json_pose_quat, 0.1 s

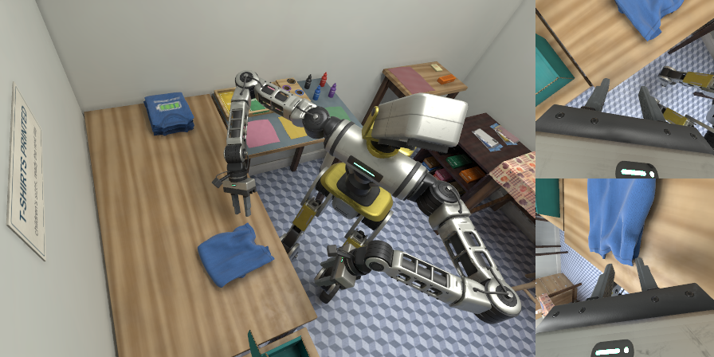R 362 -254 87, 30 53 -80, 14 -85 -51, 38. L 393 84 161, 18 -38 -91, -96 -27 -7, 52. Base. Camera 844 75 1028, -55 -30 -78, -63 77 15
{"right": {"position": [0.362, -0.254, 0.087], "rotation": [0.274, -0.947, -0.024, -0.164], "gripper": 0.038}, "left": {"position": [0.393, 0.084, 0.161], "rotation": [0.100, 0.775, -0.594, 0.191], "gripper": 0.052}, "base": [0.000, 0.000, 0.000]}

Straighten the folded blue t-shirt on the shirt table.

{"right": {"position": [0.362, -0.252, 0.093], "rotation": [0.254, -0.947, -0.091, -0.176], "gripper": 0.040}, "left": {"position": [0.396, 0.063, 0.156], "rotation": [0.106, 0.746, -0.627, 0.195]}}
